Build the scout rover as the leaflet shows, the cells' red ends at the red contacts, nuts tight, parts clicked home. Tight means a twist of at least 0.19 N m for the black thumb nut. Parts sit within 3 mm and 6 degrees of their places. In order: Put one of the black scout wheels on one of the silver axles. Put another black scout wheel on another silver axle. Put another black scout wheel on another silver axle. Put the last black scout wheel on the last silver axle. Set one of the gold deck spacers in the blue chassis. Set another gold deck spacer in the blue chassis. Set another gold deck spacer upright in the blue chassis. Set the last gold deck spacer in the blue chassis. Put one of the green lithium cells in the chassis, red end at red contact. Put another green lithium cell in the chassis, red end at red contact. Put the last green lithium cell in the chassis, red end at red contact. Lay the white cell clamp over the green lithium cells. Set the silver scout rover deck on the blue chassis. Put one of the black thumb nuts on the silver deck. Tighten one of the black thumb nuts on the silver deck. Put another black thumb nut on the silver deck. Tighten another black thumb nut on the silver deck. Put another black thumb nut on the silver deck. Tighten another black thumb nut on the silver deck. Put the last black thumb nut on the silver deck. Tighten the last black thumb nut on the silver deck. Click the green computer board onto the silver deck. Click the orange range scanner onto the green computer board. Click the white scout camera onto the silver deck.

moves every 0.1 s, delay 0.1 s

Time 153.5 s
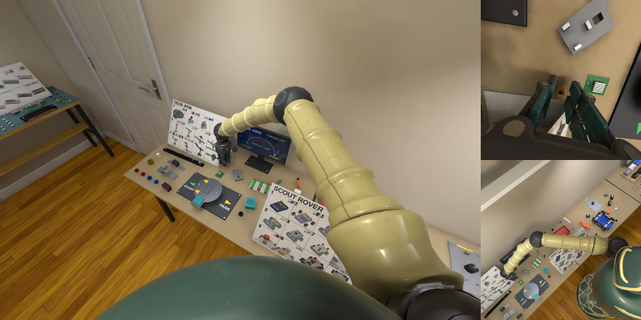C547 R475715444500600500437500422022e537580375

hold
hold
hold
hold
R499496499e496494499
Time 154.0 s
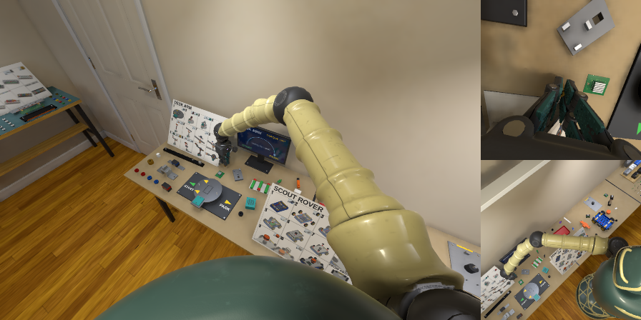C547 R475715444500600500437500422007e537580375

R500491499e497489500
R500484500e501486501
R500481499e503485501
R500484501e503489501
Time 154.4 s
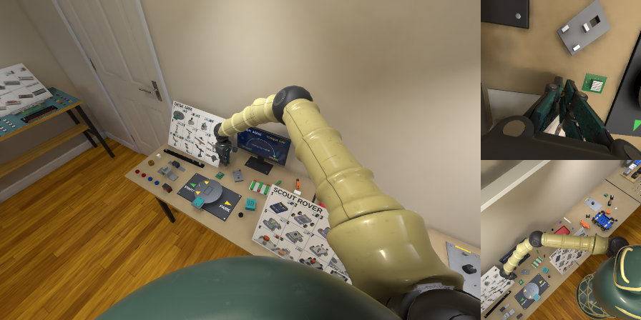C547 R475714443500600500437500422007e537579376

R500494500e503497500
hold
hold
R506493494500501500500
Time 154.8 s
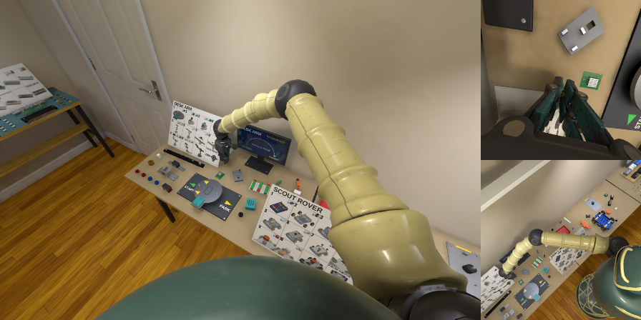C547 R475710443500600500437500422007e538575376

R514485488500502500500
R526477480500505500500
R536474473499508500500
R542471469499510500500
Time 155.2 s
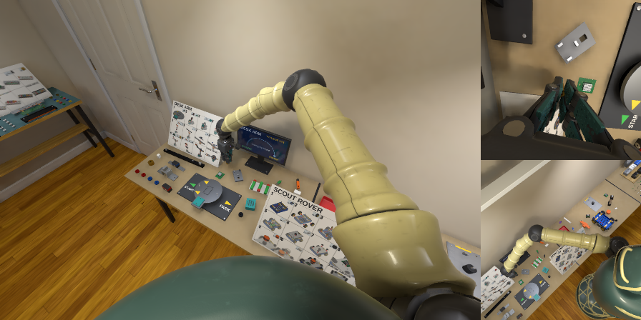C547 R481705438500600501434501425007e544566375

R543470467499512499500e529448490
R543469465499513499500e526448487
R543469464499513499500e527451485
R543470465499513499500e527453483
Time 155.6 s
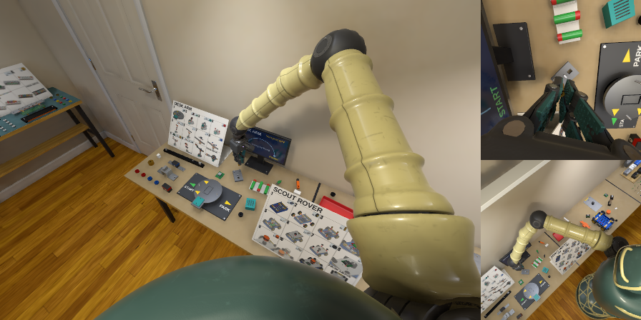C547 R499692424500600502422501437007e557542371

R543471466499513500500e526456481
R543470465499512500500e526457478
R543470465498512499500e526459476
R543470466498511499500
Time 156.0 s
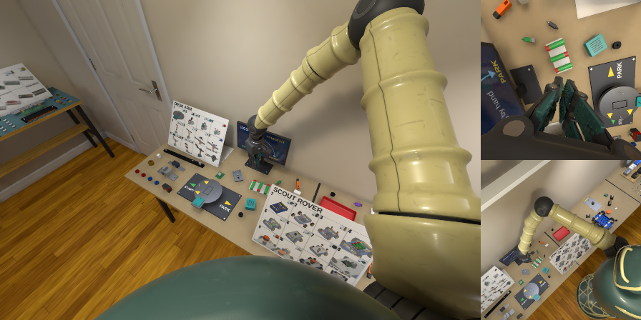C547 R518679409499600502412500453007e569522362

R541473469499509499500
R532479478499506499500
R522486486499504499500
R510494494
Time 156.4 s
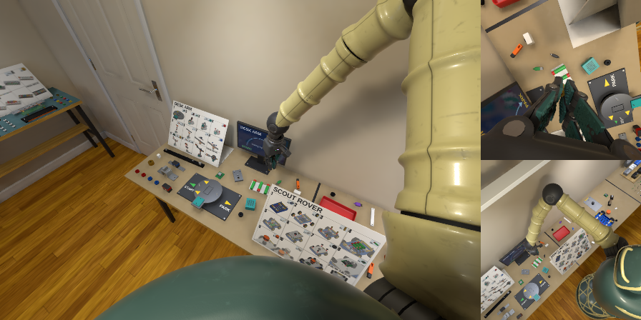C547 R535667397500600501406500466007e580507352

hold
hold
hold
hold
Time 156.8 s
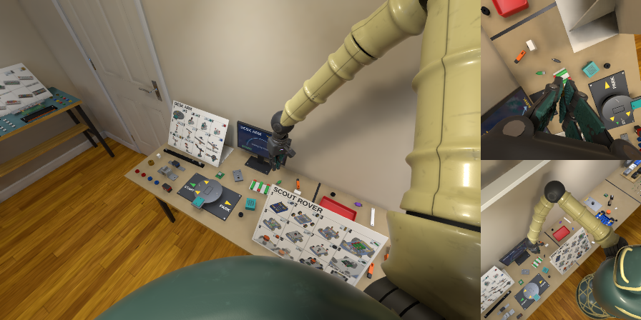C547 R538666395501600500406501467007e582506350

B500500494
B500500483
B500500471
R502499499 B500500459
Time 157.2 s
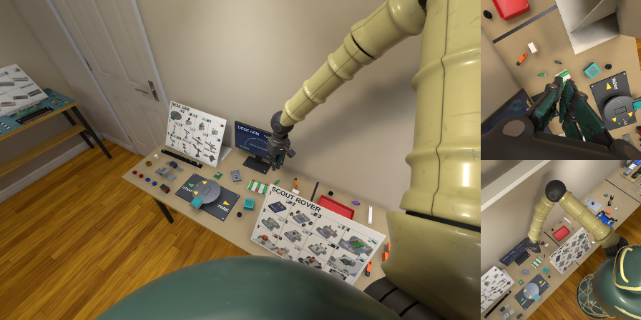C547 R538666395501600500406501467007e582506350

R503499499 B500500449
B500500440
B500500434
R500499499 B500500428
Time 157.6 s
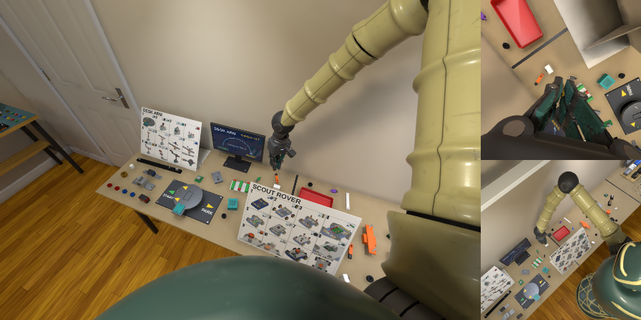C547 R538666395501600500406501467007e582506350

B500500425
B500500424
R500500499500501500500 B500500424
B500500427
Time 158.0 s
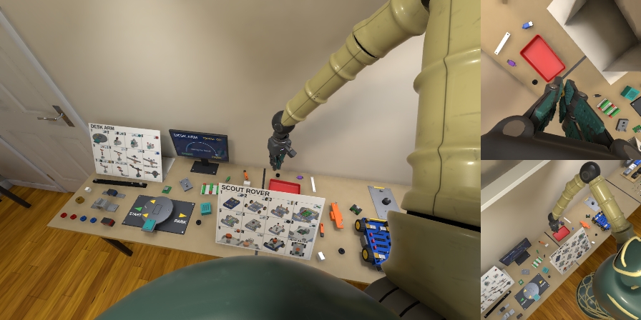C547 R538666395500600500406500467007e583506350

B500500432
B500500440
R498499500 B500500448
B500500458
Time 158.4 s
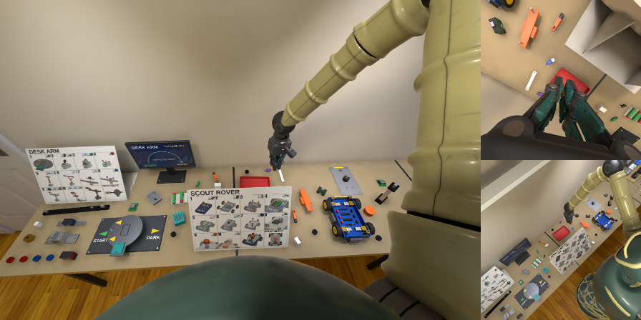C547 R538666395500600500405500468007e583506350

B500500469
R498500500 B500500481
hold
R497500500500499499500
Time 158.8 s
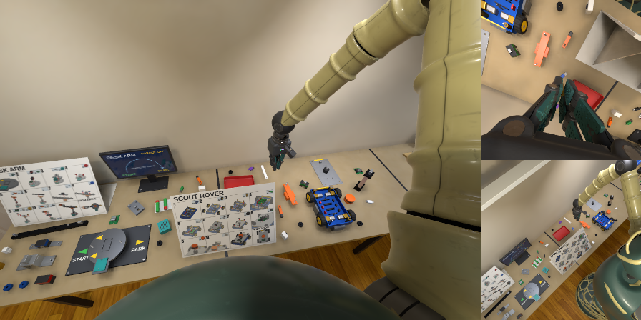C547 R538666395500600500405500468007e582506350

R498499500
R499499500
hold
hold
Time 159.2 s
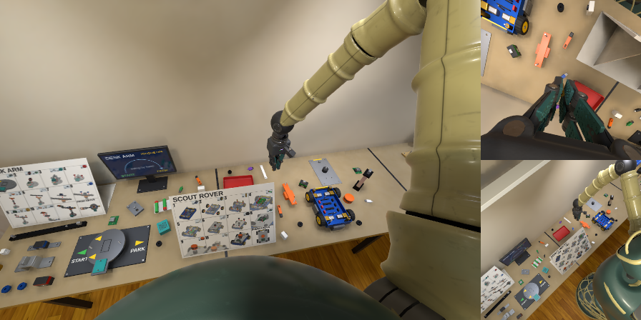C547 R538666395501600500406501467007e582506350

R508503493500501500500
R517506485500503500500
R529511477500505500500
R538516471500508500500
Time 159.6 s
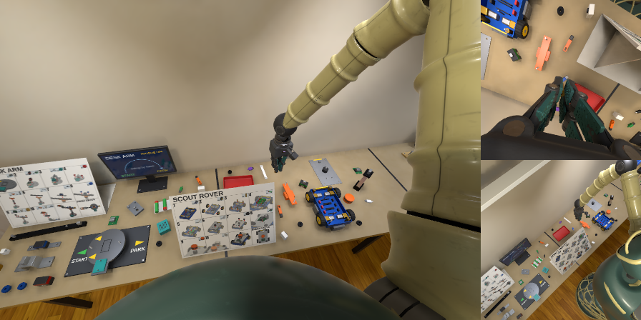C547 R541667392501600500405501469007e583505349

R543518468500510500500e499495497
R543517466500511500500
R543517467500512499500
R544518467500512499500
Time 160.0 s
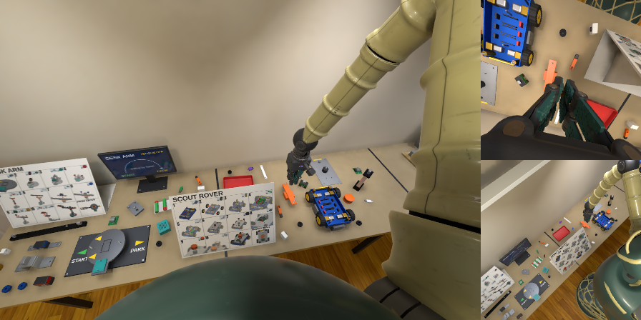C547 R559675378500600500401500483007e584503348

R545518468500512499500
R546518468500512500500
R547518467499512500500
R547518465499511499500
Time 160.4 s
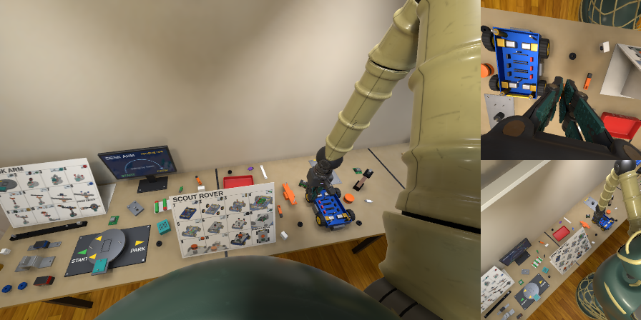C547 R579683364500600501400500501007e581506351

R544517466500509499500e497520513
R538515471500507499500e501520511
R525515480500504499500e500520511
R513514489500502499500e496519512
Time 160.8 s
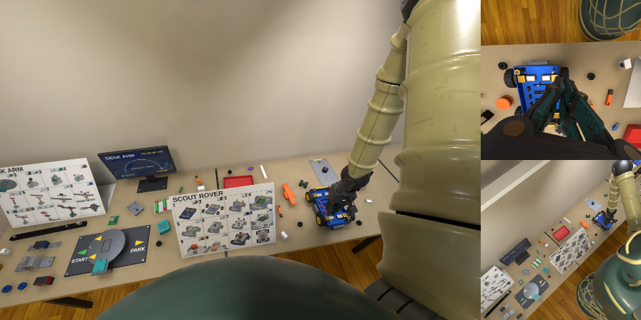C547 R598691350500600500401500515007e583514355

R504508496e495511508
Re497504503
R499499500500500500500e498501500
hold
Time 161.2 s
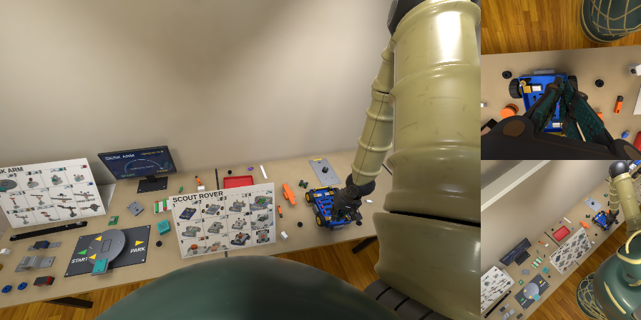C547 R602695347501600500401501517007e582519358

hold
R500500500
hold
hold
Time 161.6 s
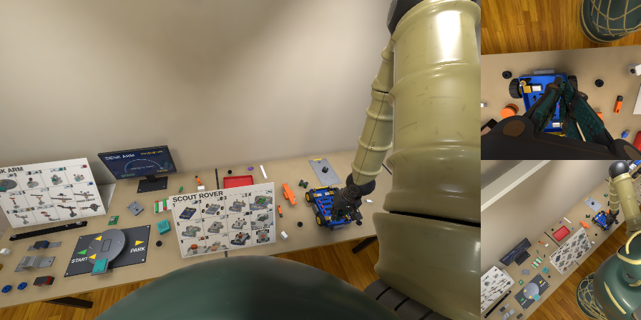C547 R602695347501600500402501517007e581519358

R500499499
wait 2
R500500500
R500502500
R500504499
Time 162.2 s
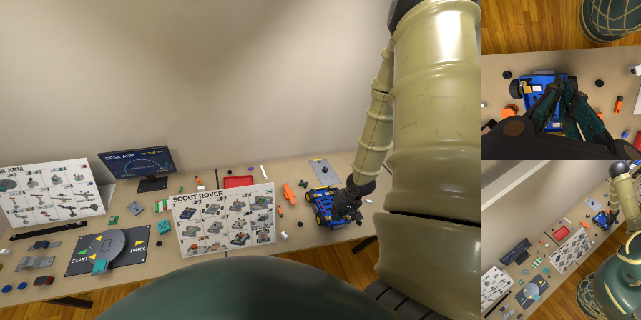C547 R602695347501600500402501517007e582519358

R499505499
R499505499
R500505500
R500504500
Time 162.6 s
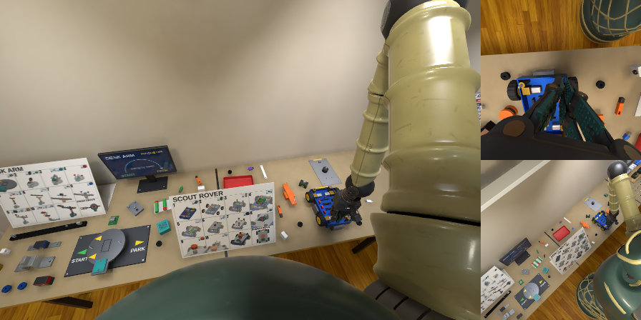C547 R602697347501600500402501517007e580521360

hold
hold
hold
R500508500
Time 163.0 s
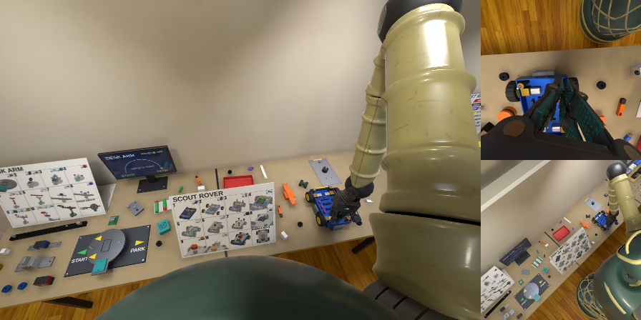C547 R602698347500600500402500517007e580523361

R500516500
R500520500
R500521500
R500516500
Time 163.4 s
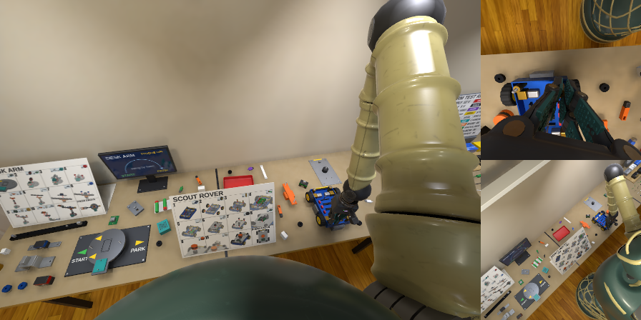C547 R602704347501600500402501517007e578529364

R500510500
R500505500
hold
hold
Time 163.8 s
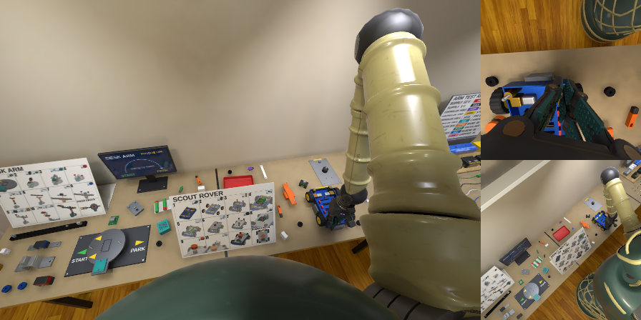C547 R602709347501600500402501517007e576536367

hold
R500499500500500500514
R500498500500500500507
hold
hold
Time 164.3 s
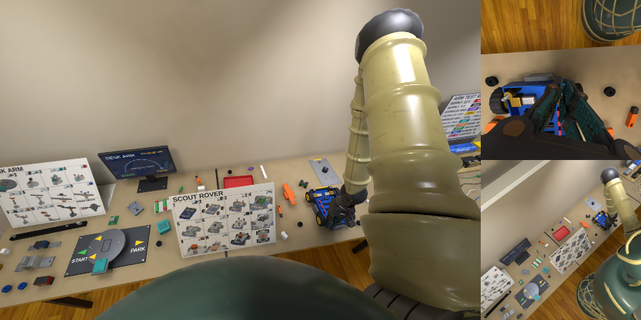C547 R602709347500600500402500517007e576535367

hold
hold
hold
hold
R499488500
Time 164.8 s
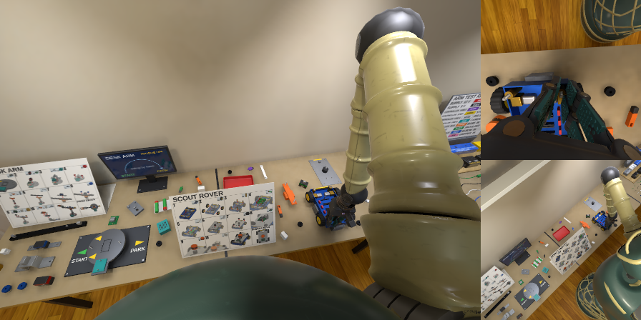C547 R602709347500600500402500517014e576535367

R497476502500499500500
R486472509500496500500
R473475518500492500530
R459485529500486500500
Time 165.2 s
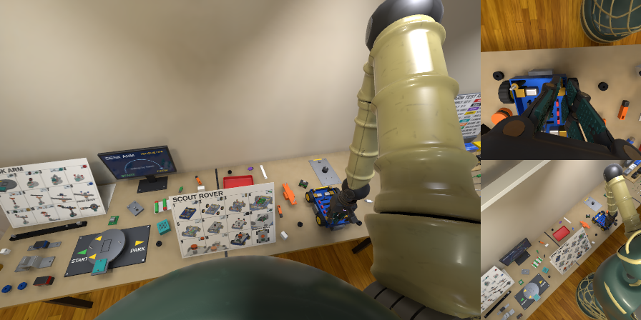C547 R599701349500600500401500515014e576526363

R450496536500480500500
R447502539499477500500
R447503539500475500500
R448503539501473501500
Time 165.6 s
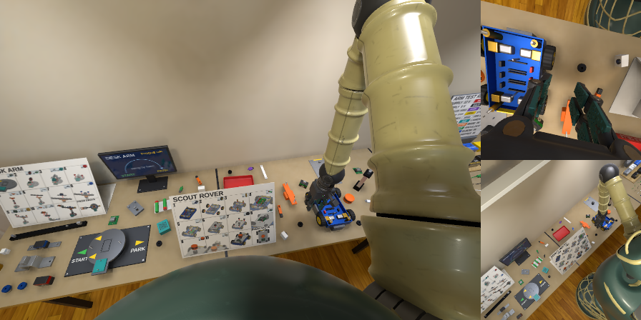C547 R580697363501600500401501487044e567520362

R445504540500471501500e527510501
R447503541500470501500e539515501
R450502540500468501500e534522503
R450503539501467501500e524527506
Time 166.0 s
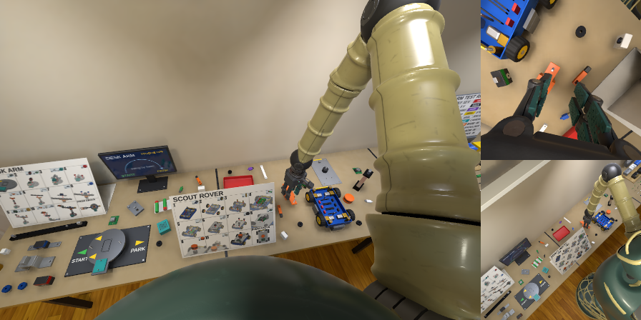C547 R556699381501600500416500446044e574524363

R449504538501467501500e512529509
R447503537500466500500e501530511
R445503535500465500500e492530512
R443504531501464501500e483530513
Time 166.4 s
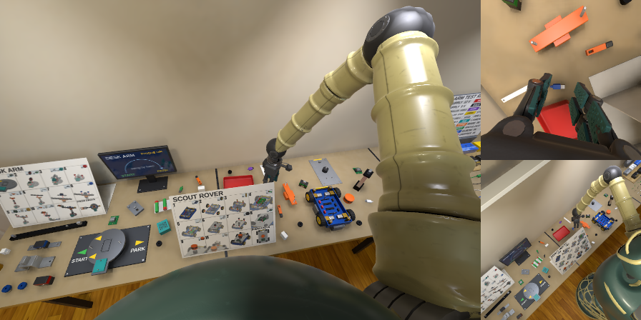C547 R534700398501600500453500412044e580536366

R441504525501464501500e478527512
R438504516500464501500e472524511
R435504506500464501500
R434505496501463501500
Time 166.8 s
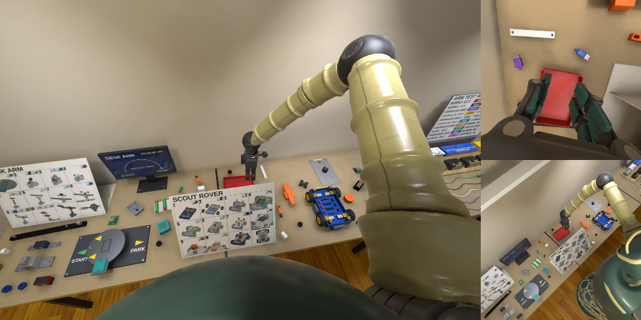C547 R508702409500600500506500400044e571549372

R434505487501464501500
R435504481501465501500e458515505
R436504478501465500500e456514503
R436504477500465500500e457514501
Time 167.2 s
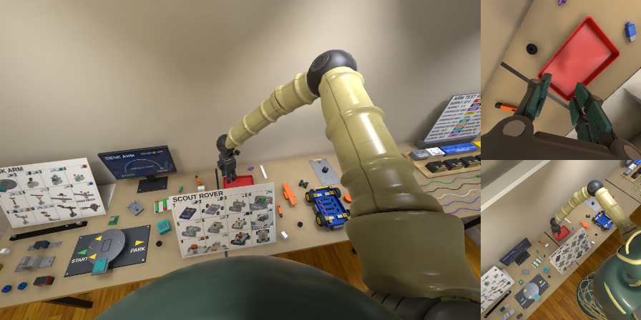C547 R479704405500600500557500418044e554557375

R437503478500466501500e458514499
R438504477500468501500
R438505477500469500500
R438503477500470500500
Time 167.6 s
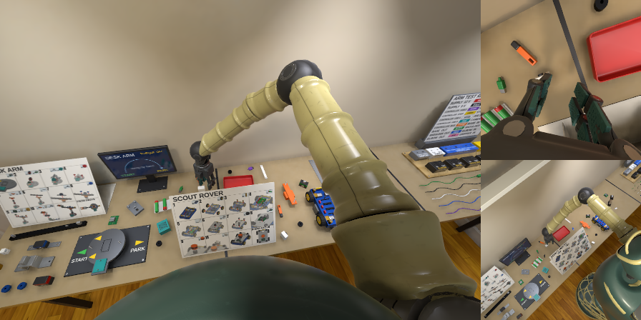C547 R452705395500600500590500457044e535563374

R439502477501472501500e456515492
R440502477501473501500e455516490
R440502476500475501500e457517488
R442504477500478500500
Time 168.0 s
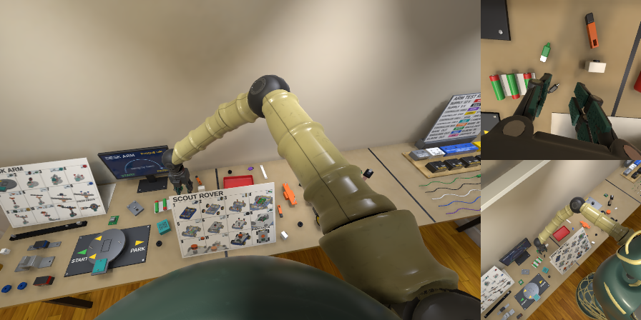C547 R425707385500600500600500500044e516572371

R448504480501481500500
R462507485501487501500
R478509492500493501500
R491507497
